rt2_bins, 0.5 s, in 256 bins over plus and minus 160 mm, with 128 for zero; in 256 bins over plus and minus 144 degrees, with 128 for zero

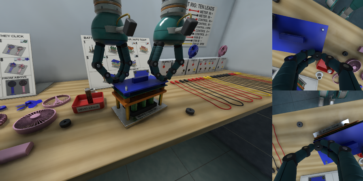R 468 -129 123, 0 0 -100, -14 99 0, 14, tips 0 -16 145, 12 15 146, -12 15 146. L 463 26 122, 0 1 -100, -60 80 1, 14, tips 0 17 145, 12 -15 146, -12 -13 146. Head -6 25. Camera 195 -10 201, 90 -9 -42, -10 -99 0

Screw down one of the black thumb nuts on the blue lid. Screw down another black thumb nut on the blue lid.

0 129 129 128 128 128 116 255 128 125 130 128 130 129 128 129 128 128 128 128 128 128 128 254 128 128 128 128 128 128 128 128 128 128 128
